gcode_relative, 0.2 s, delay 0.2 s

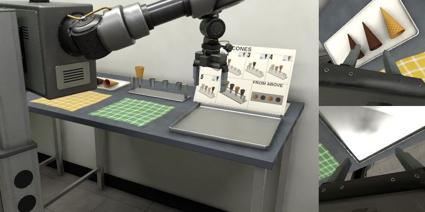R 501 -350 1033, 0 0 -100, 0 -100 0, 110. L 565 474 960, 43 12 -89, -46 -82 -34, 55. Base. Camera -501 -1083 1369, 67 67 -32, 70 -71 0

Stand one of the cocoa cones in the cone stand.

T2 G91 G1 X-6.5 Y25.1 Z-8.2 A-6.6 B-0.2 C13.3 S61.7
